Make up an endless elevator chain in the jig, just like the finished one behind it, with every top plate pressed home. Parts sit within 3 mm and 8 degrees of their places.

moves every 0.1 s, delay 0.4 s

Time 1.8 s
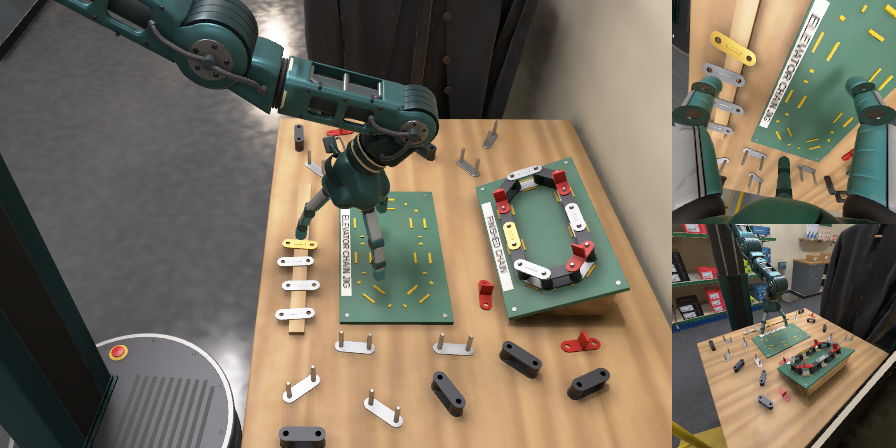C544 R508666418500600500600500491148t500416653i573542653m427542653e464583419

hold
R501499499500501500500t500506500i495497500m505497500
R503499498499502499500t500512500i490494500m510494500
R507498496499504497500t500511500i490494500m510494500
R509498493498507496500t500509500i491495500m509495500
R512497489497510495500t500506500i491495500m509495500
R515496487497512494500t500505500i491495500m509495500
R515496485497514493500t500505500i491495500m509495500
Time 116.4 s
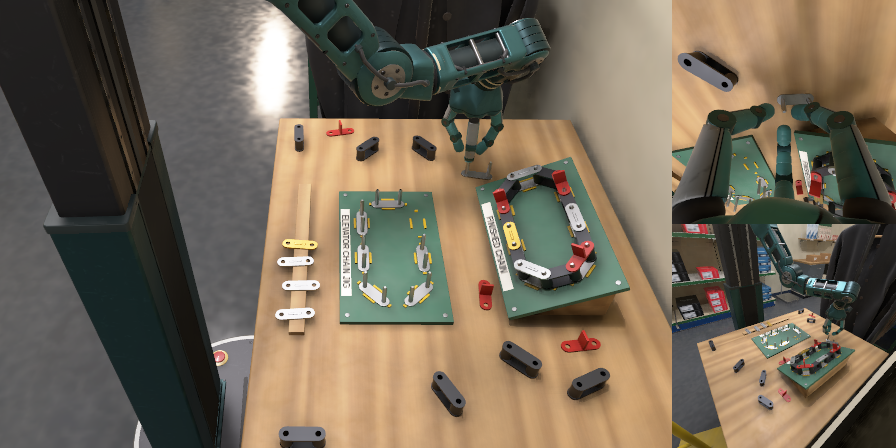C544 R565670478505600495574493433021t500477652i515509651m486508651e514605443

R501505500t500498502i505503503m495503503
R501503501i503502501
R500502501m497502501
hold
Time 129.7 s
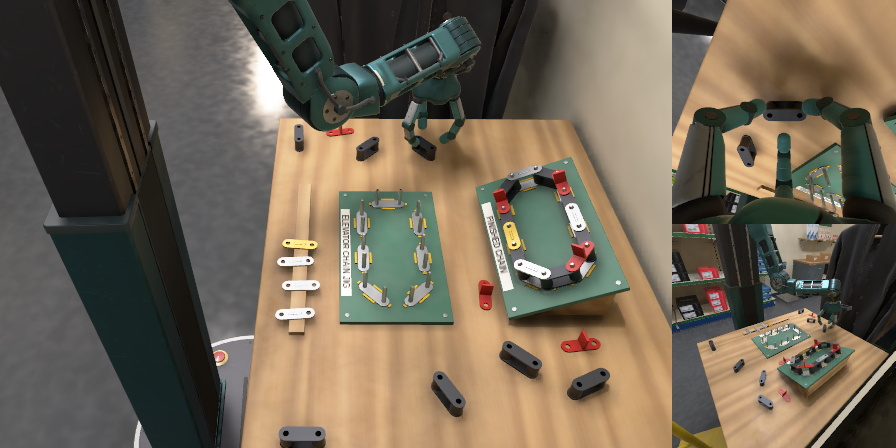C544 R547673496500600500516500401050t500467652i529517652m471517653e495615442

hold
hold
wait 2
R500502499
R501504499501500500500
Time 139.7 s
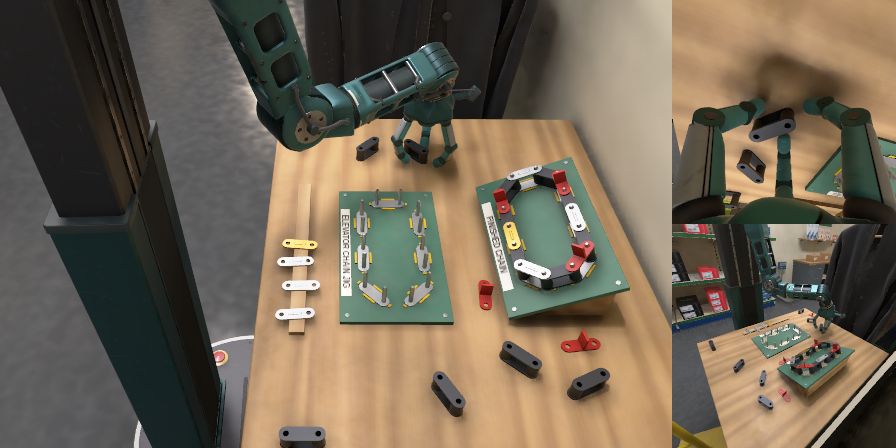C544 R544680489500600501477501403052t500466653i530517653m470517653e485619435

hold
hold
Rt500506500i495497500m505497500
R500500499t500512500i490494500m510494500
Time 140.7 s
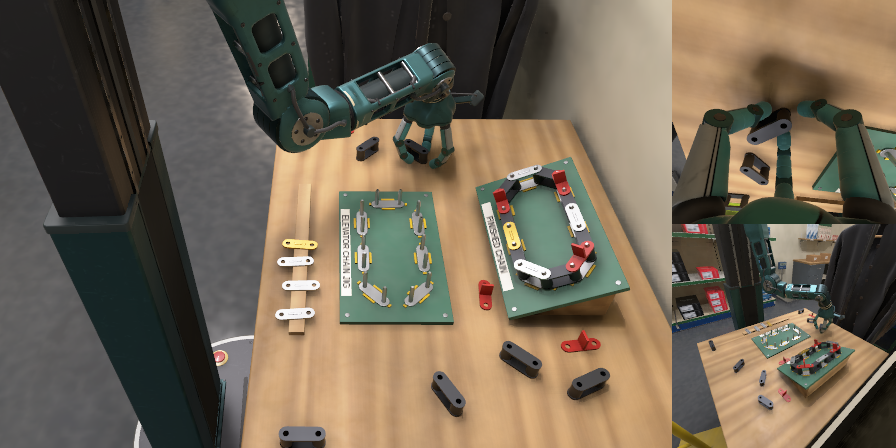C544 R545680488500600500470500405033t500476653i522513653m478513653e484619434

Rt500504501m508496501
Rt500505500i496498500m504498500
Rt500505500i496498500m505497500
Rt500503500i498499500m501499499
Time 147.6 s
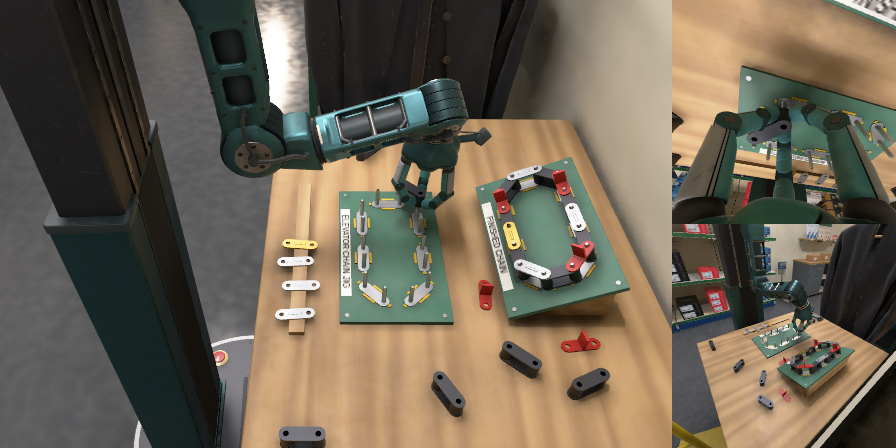C544 R537671446493600500475498403013t500485652i513508652m488507652e472622423

R500505500i490492494m513490492
R500505500i490492494m513491492
R501505500i490492494m513490492
R500506500i490492494m513490492
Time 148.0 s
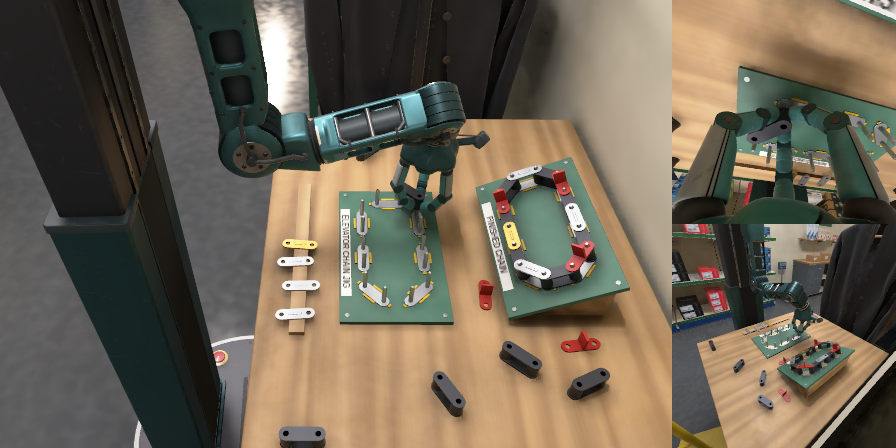C544 R537672446493600499474498403013t500485652i513508652m488507652e471622423

R500505500i490492494m513490492
R500504500i490492494m513490492
R500503500i490492494m513490492
R500503500i490492494m513490492
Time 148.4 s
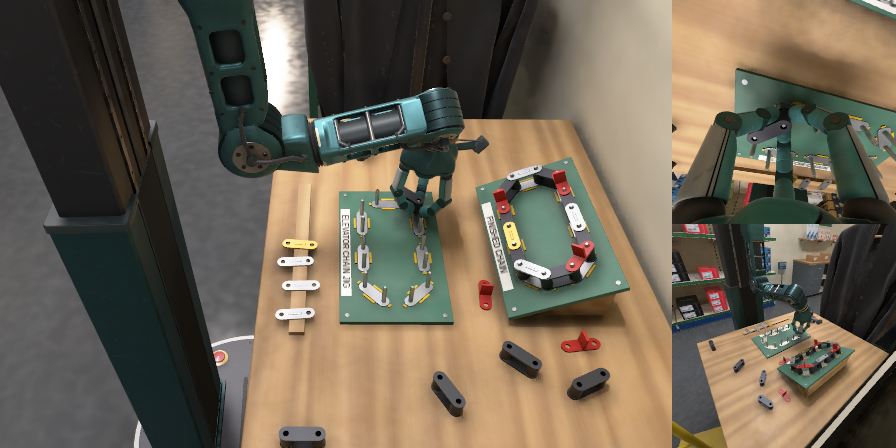C544 R537675446493600499474498403013t500485652i513508652m488507652e471622423

Ri490492494m513490491
Ri490492494m513490491
Ri490492494m513490491
Ri490492494m513490492
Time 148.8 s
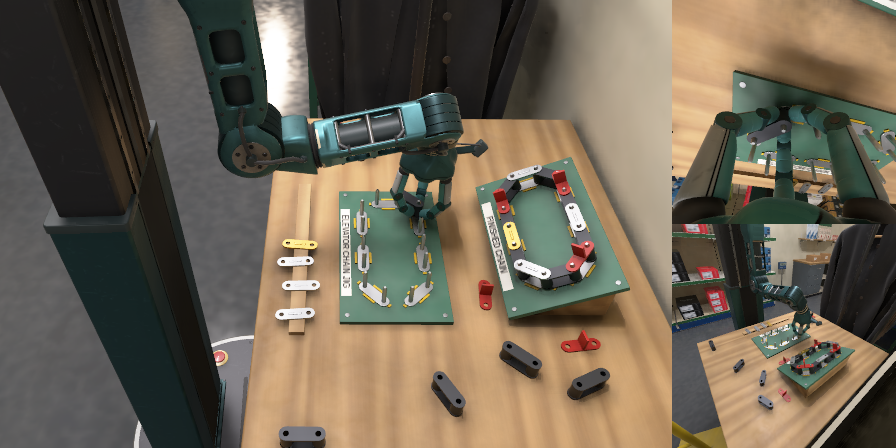C544 R537677446493600499475498403013t500484652i513508652m488507652e471622423

Ri490491494m513490492
Ri490491494m513490492
Ri491491494m513490491
R500500500t500505498i495496497m507495496
Rt500499500i499500500m501500500
Ri501500500m499500500
Rt500499500i501501500m499501500
Rt500498500i502501500m498501500
Rt500497500i502501500m498501500
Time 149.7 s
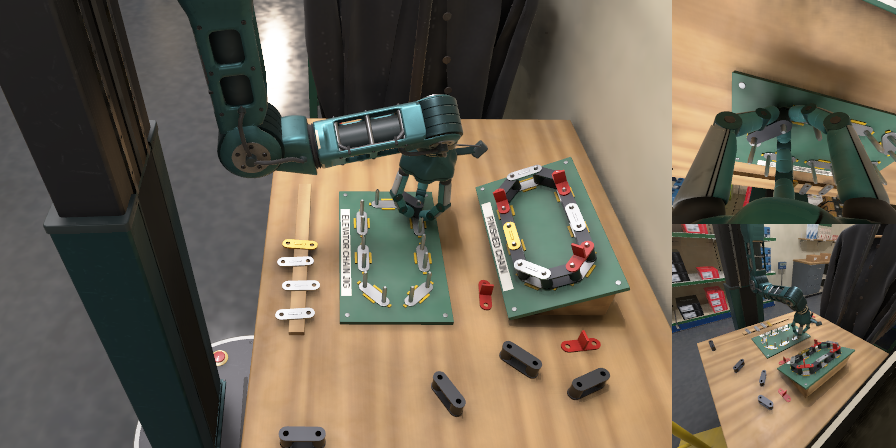C544 R537677446493600499474498403014t500484652i514508652m488507652e471622423

Rt500492500i507504500m491505500
hold
hold
hold
hold
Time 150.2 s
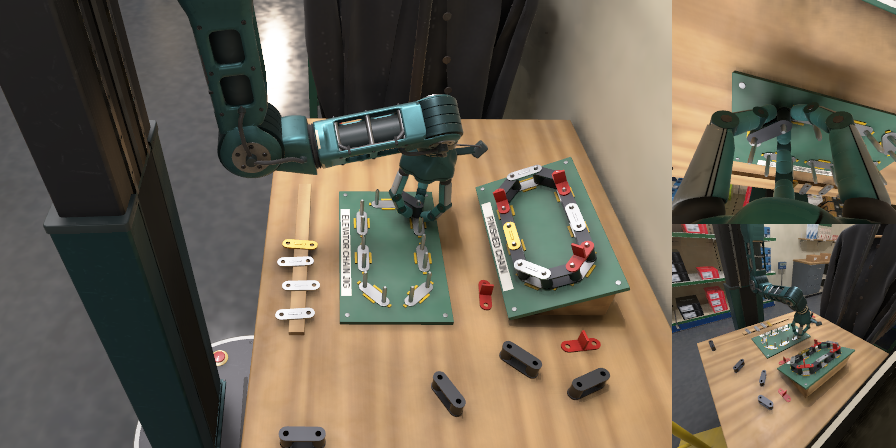C544 R537677446493600499474498403021t500480652i516509652m485509653e471622423

hold
R500497500t500497501i503501501m498501500
R500493500
R500487499t500498500i502501500
R501482497
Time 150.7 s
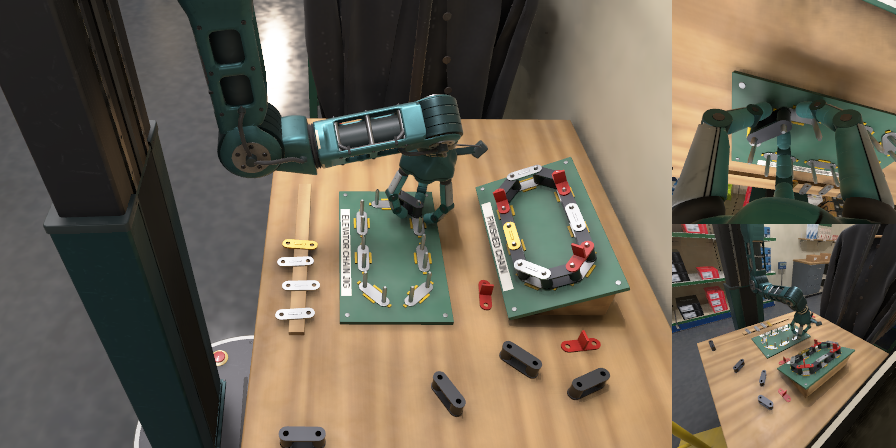C544 R537677446493600499474498403035t500474652i522513652m477513653e471622423

R502480489500501499500
R502481479
R502487468500503500500
R503493460500505500500
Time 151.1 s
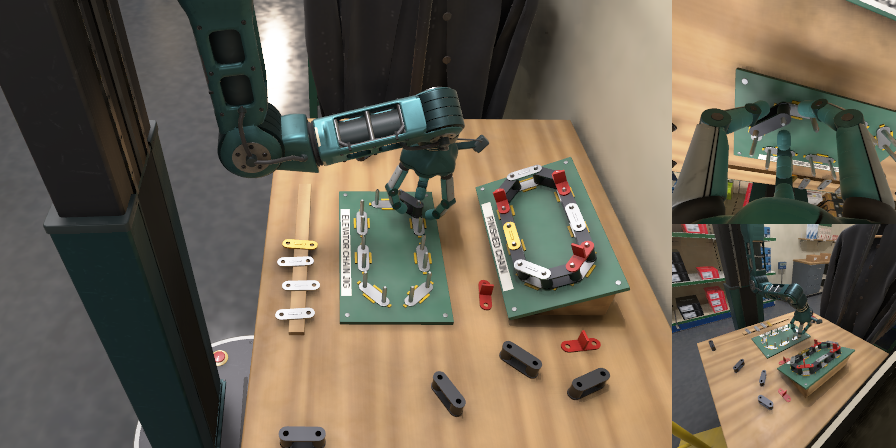C544 R537673446493600499475498403040t500472653i524514653m476514653e471622423

R503497456500506499500
R503499456499507498500
R503500457499508498500
R502501457499508499500
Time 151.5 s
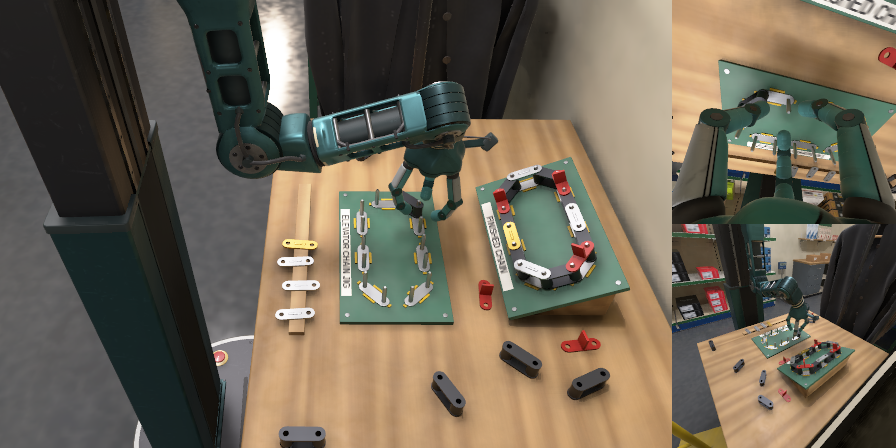C544 R538666435495600500471498404040t500472652i524514652m476514653e471622423

R502502456499507499500
R502503455499507499500
R502502455499507499500
R502500455499506499500
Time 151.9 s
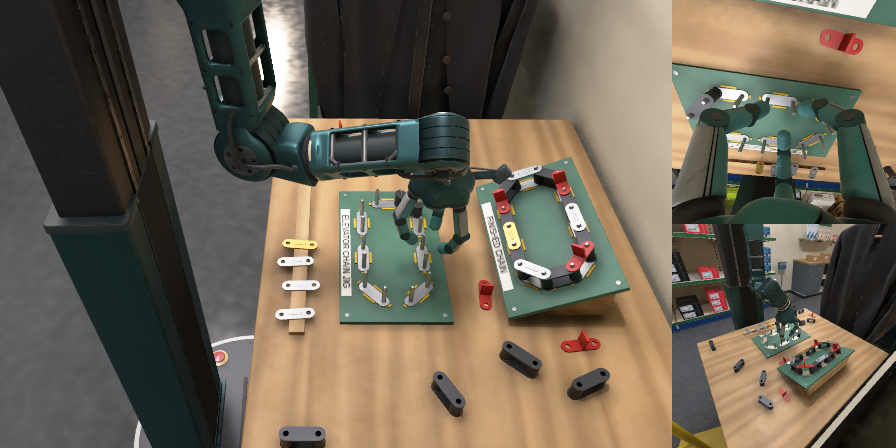C544 R539666416497600501461500408040t500472652i524514652m476514653e472622421

R502500455499504499500
R502502455
R503503455499501500500
R503503455
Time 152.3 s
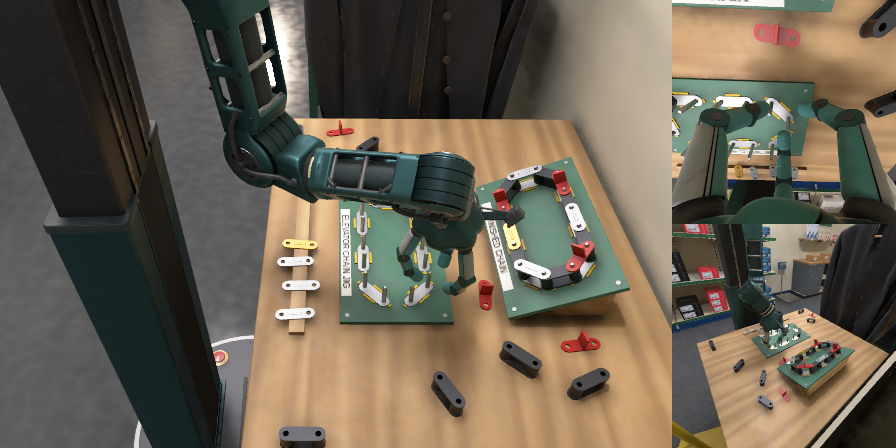C544 R539667397499600501451500413040t500472652i524514652m476514653e476621417

R503504456
R503505458
R503506463
R503505468
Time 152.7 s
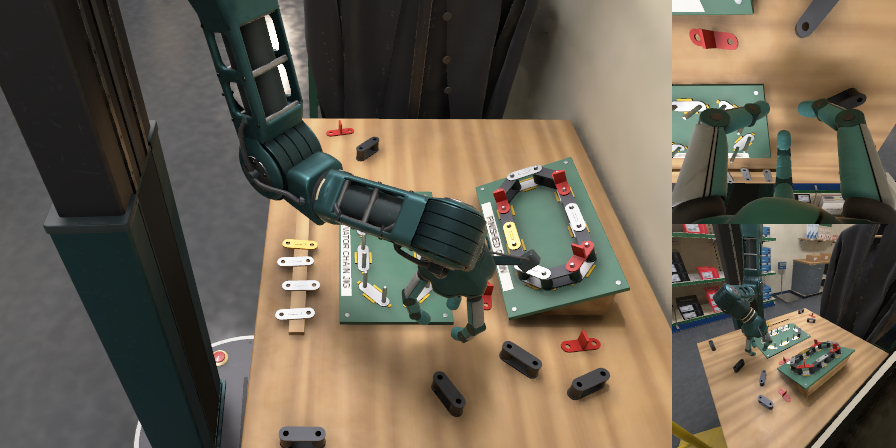C544 R540668378500600500449500414040t500472652i524514652m476514653e482619409

R502505475
R502505482
R502506489
R501506493
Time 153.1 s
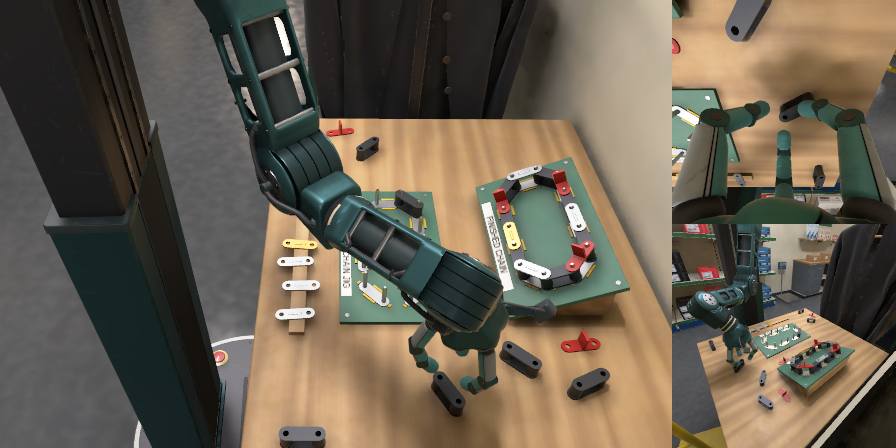C544 R540670360500600500449500414040t500472652i524514652m476514653e489615397

R500505497
R500504499
hold
R500501500
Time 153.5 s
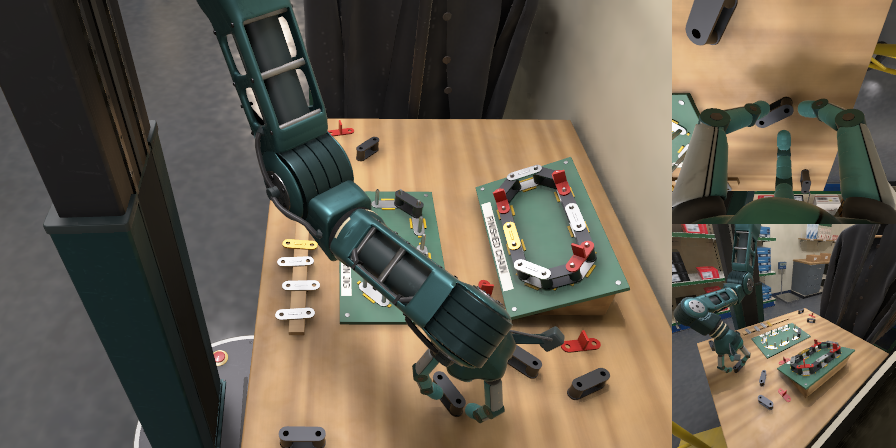C544 R541672353500600500449500414040t500472652i524514652m476514653e492612391

hold
hold
hold
hold
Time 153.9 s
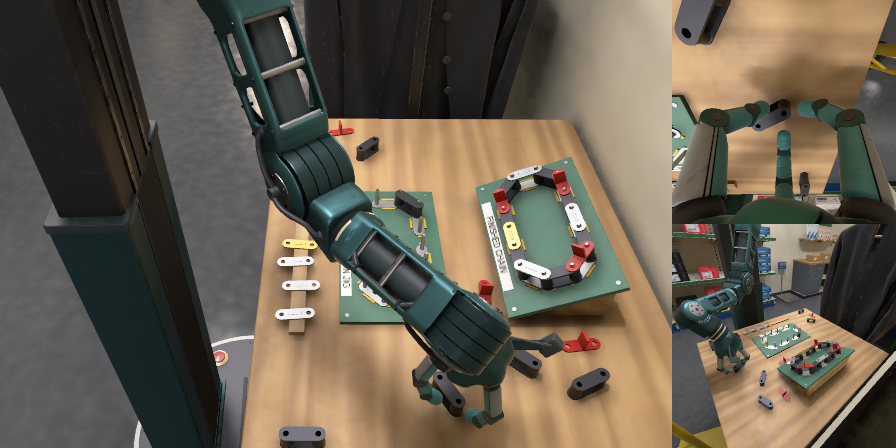C544 R541674353500600500449500414040t500472652i524514652m476514653e492611390

hold
R501502501
R501505501
R501507501
R501508501
R501508500
R500507500
R500505500
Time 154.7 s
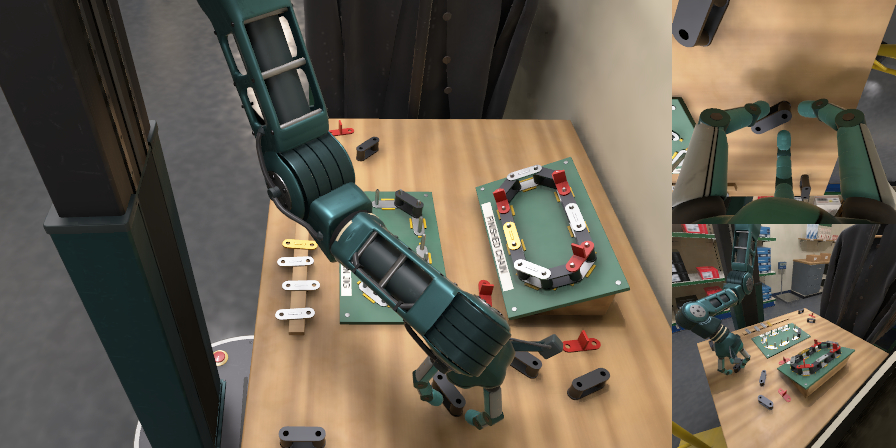C544 R541675353500600500449500414040t500472652i524514652m476514653e492611390

R500504500
hold
hold
hold
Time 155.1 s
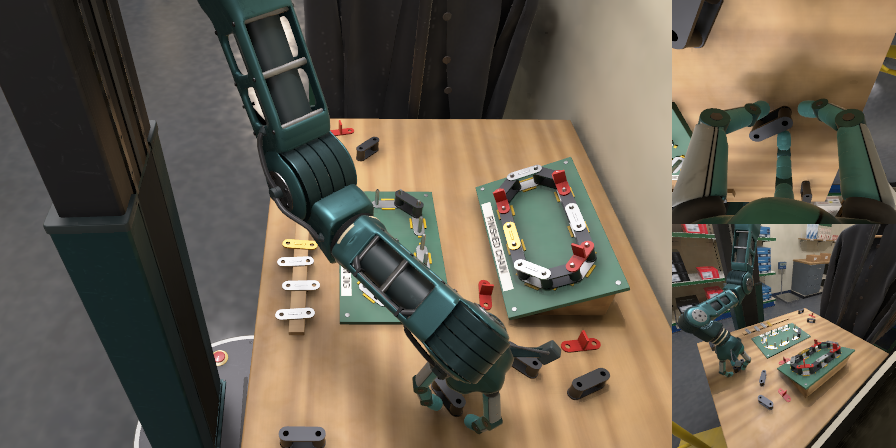C544 R542679353500600500449500414040t500472652i524514652m476514653e493611390

Rt500505500i496498500m505497500
Rt500511500i491495500m510494500
Rt500512500i490494500m511494500
Rt500511500i490494500m505497499
Rt500505500i496497500m506497499
Rt500500499i499499499m502499499
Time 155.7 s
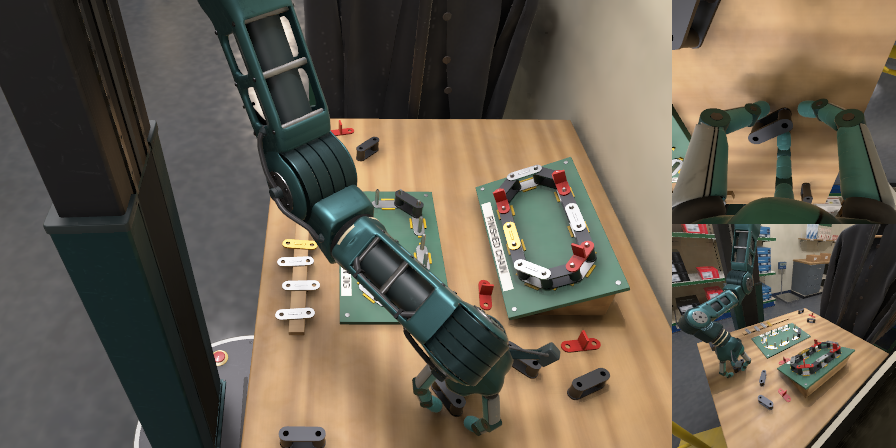C544 R542679353500600500449500414038t500473652i524514652m476514653e493611389

Rt500504498i494497497m507496497
Rt500508496i489494494m511494494
Ri490494495m510494495
Rt500506497
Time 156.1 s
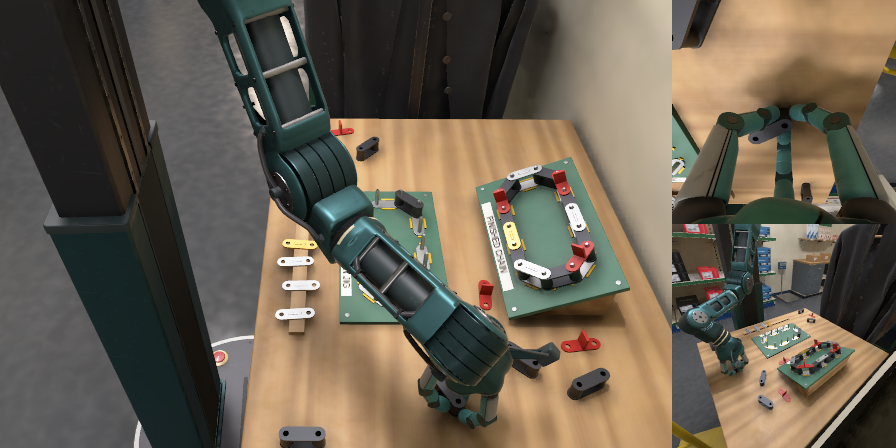C544 R542679353500600500449500414016t500485653i515508653m486508653e493611389

Ri491495495
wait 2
R500497501
R500493501
R500487500500501500500
R500482500500503500500
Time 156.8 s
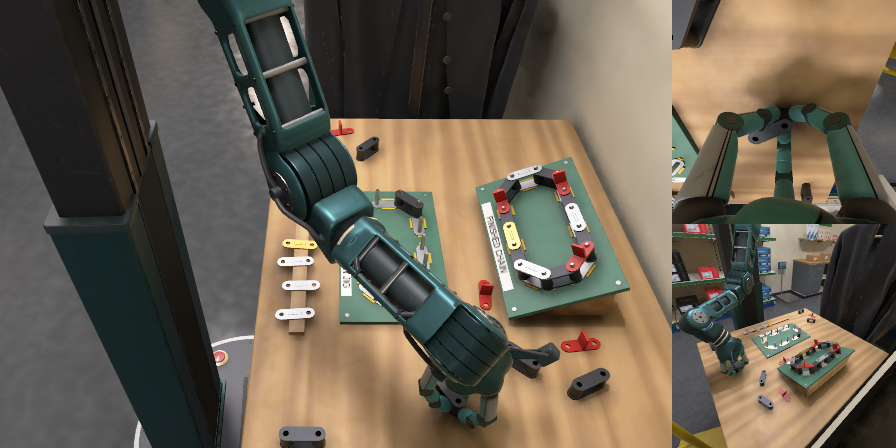C544 R542679353500600500449500414014t500486652i514508652m487508652e493611389

R500475501501504500500
R500472504501505500500t500508496i490494494m511493494
R499478518500507500500t500509496i488493494m513493493
R497487535500509501500t500509495i488493493m513492492
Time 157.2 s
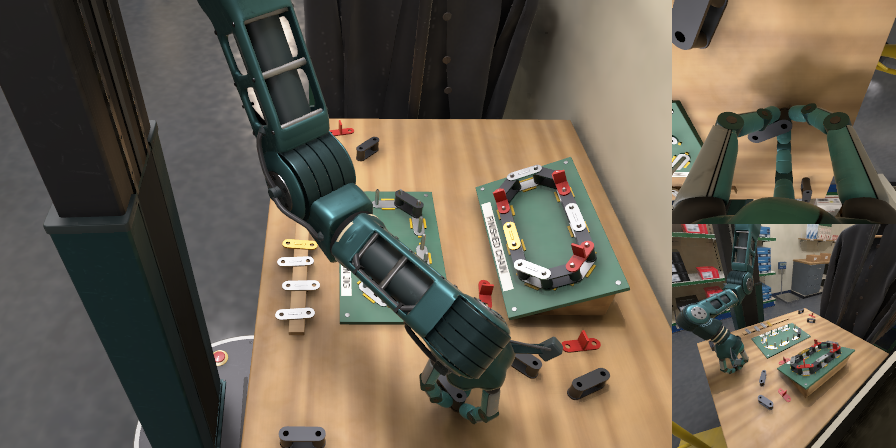C544 R542675353500600500448500415014t500486652i513508652m487508652e492611390

R497494543500510501500
R497499543500510500500
R496501543500511500500t500509496
R496500543500511500500
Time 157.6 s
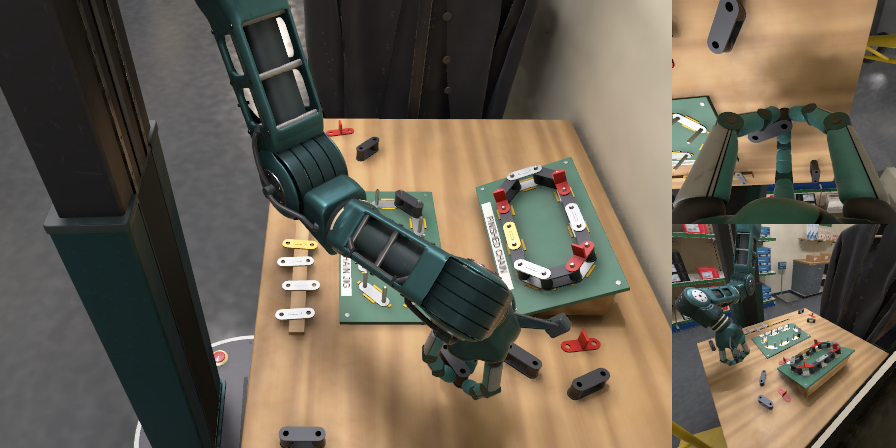C544 R541666358500600500440500420013t500486652i513508652m487508652e490613393

R496499542501511500500
R496500541501510500500
R496500542500510500500
R496500542500509500500
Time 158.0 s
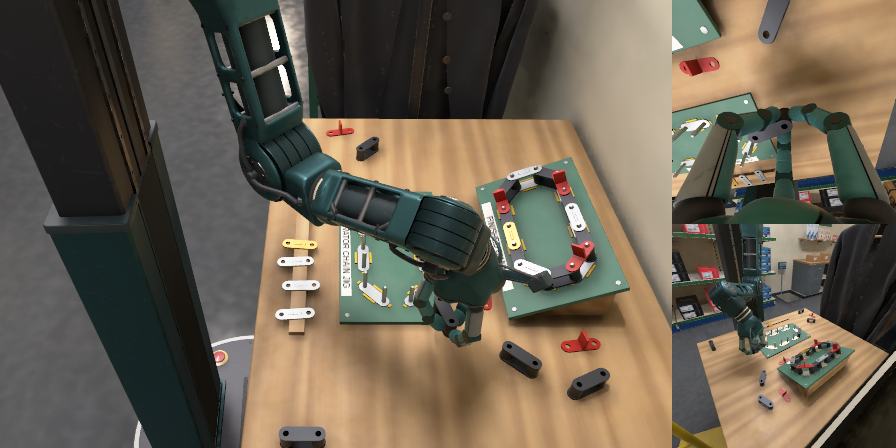C544 R540665377499600500428499430013t500486652i513508652m487507652e482619408

R496500542501508500500
R496500542501506500500
R496500540500504499500
R497500537500503499500
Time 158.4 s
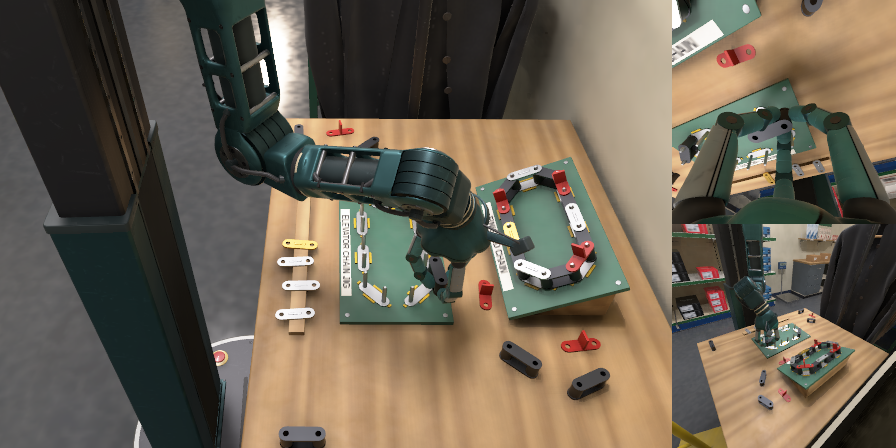C544 R539665395499600500418499442013t500486652i513508652m487507652e473622419

R497500532
R497500527
R498501520
R499502515
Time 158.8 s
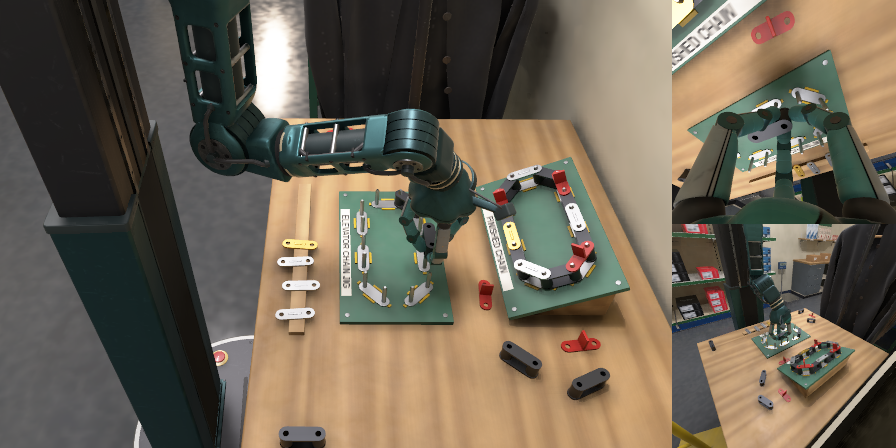C544 R538665411499600500414499448013t500486652i513508652m487507652e463622424

R499503509
R500503506
R500502503
R500502501
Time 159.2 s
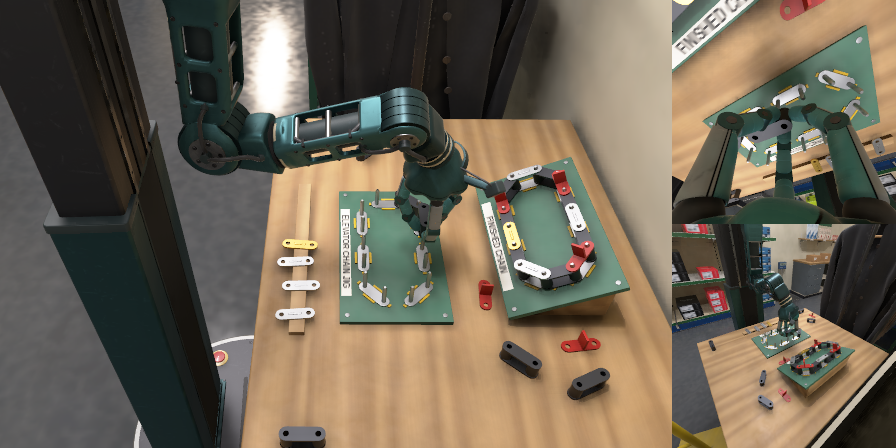C544 R537665423499600500414499450013t500486652i513508652m487507652e459621424

hold
hold
hold
hold
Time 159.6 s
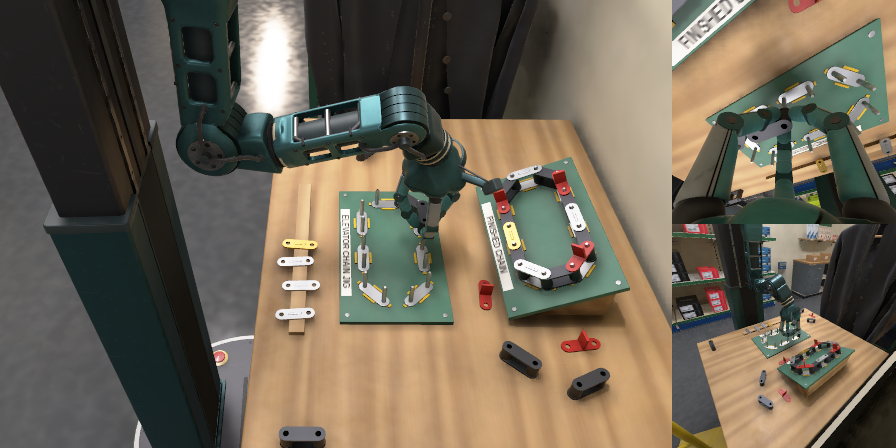C544 R537667426499600500414499450013t500486652i513508652m487507652e458621424

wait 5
R501500500501500500500
R501500499503499500500
R501501499504499500500
R501501499504500500500
R501501500503500500500
R500502500
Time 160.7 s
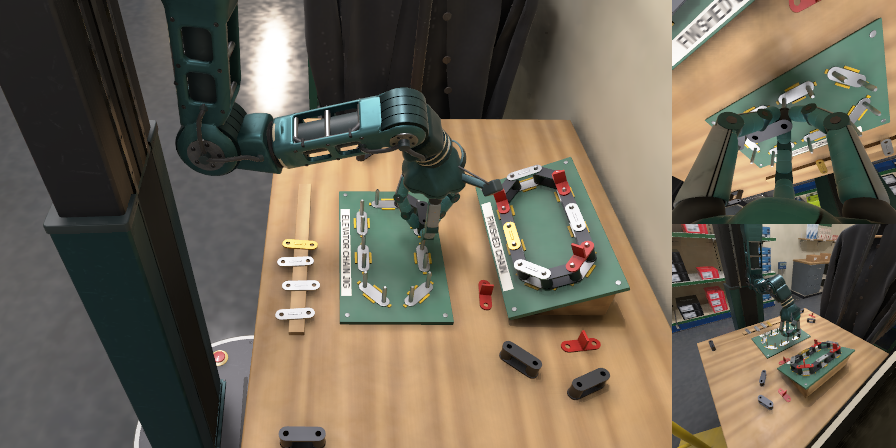C544 R537667426499600501414500450013t500486652i513508652m487507652e458621424

R500502500
R500502500
R500502500
R500503500
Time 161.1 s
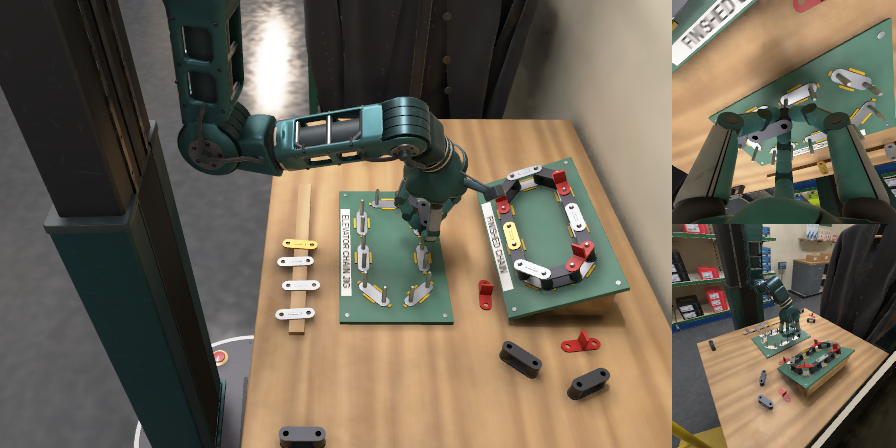C544 R538667426499600506414503449013t500486652i513508652m487507652e459621424

R500504500
R500504500
R500503500
hold
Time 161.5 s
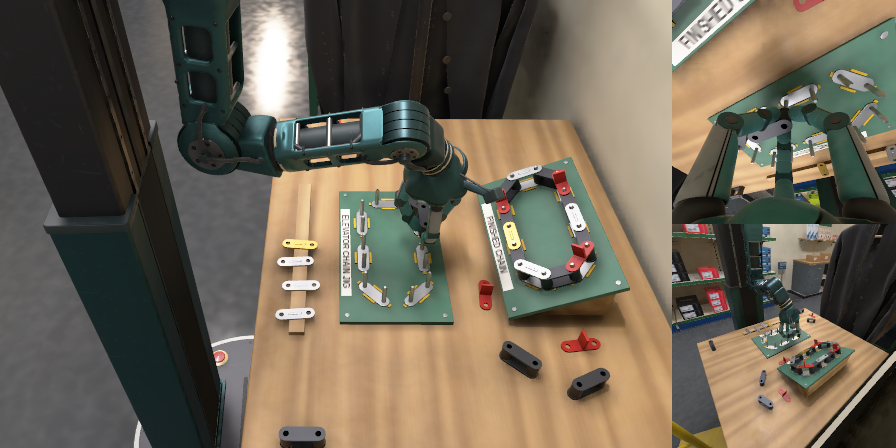C544 R538668426499600506414503449013t500486652i513508652m487507652e458621424

Ri489492494
hold
hold
R500500501i489492494
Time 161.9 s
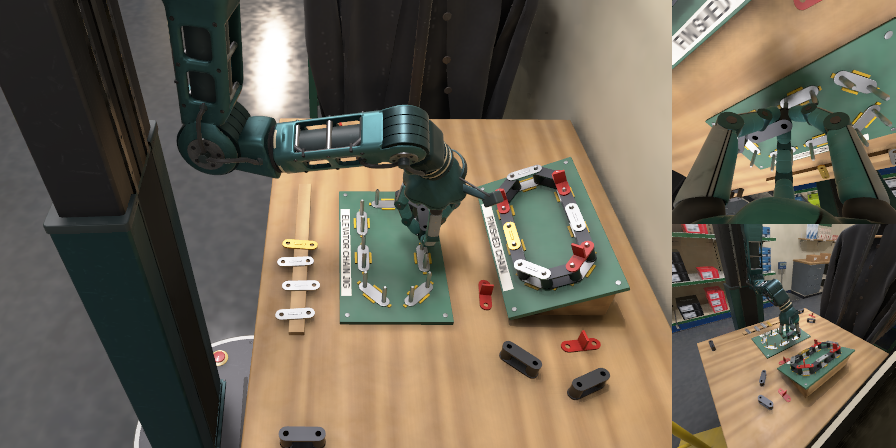C544 R538670426499600506414503449013t500486652i513508652m487507652e458621424

R500501501i489492494
R500502500i489492494
R500502500i488492494
Ri489492494
Ri488492494
Ri488492493
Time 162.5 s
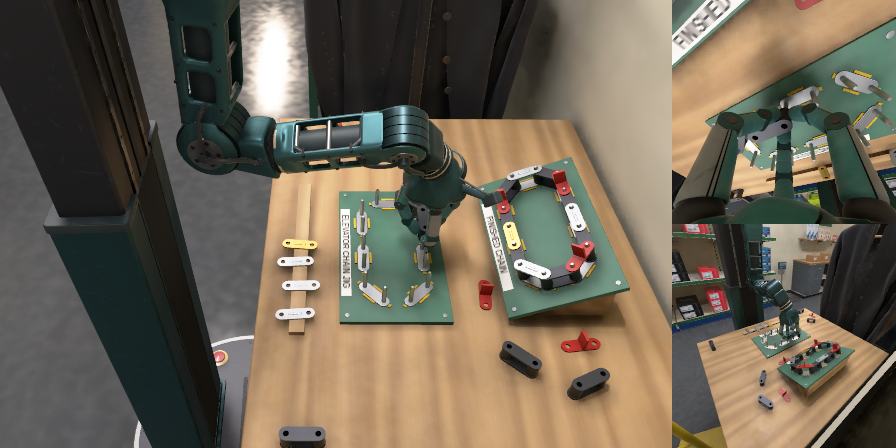C544 R538670426499600506414503449013t500486652i513508652m487507652e458621424

Ri488492493
Rt500507497i491494495m510494495
Rt500502499i497498499m503498499
Rt500499500i501500500m499500500
Rt500499500i501501500
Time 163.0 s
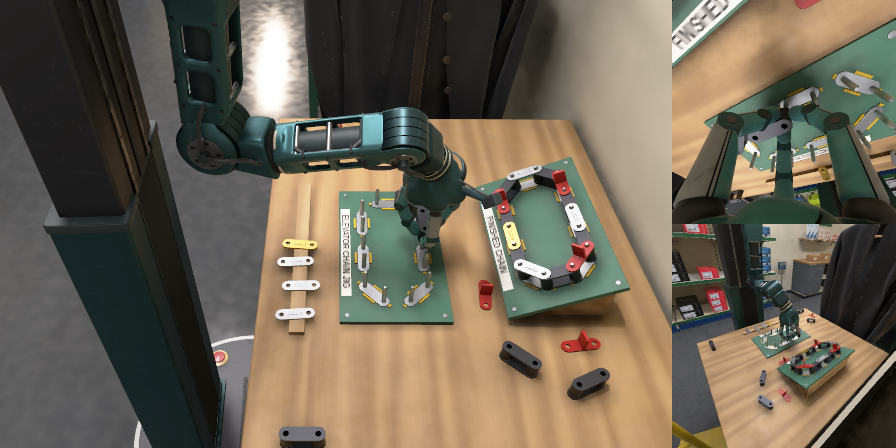C544 R538671426499600506414503449013t500486652i513508652m487507652e458621424

Rt500498500i502501500m499501500
Rt500498499m498501499
Rt500494500i505503500m495503500
Rt500491500i506503500m492504499
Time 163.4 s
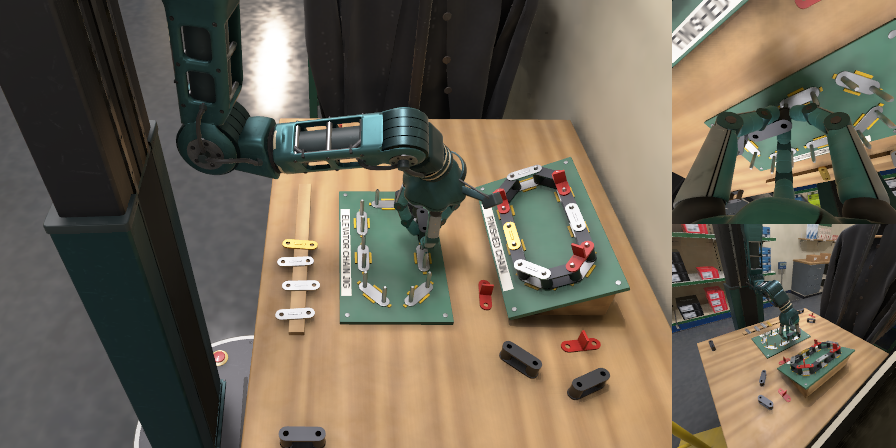C544 R538671426499600506414503449016t500484652i515508652m486508653e458621424

Rm493504499
Rm496502500
Rt500499500m499500501
hold
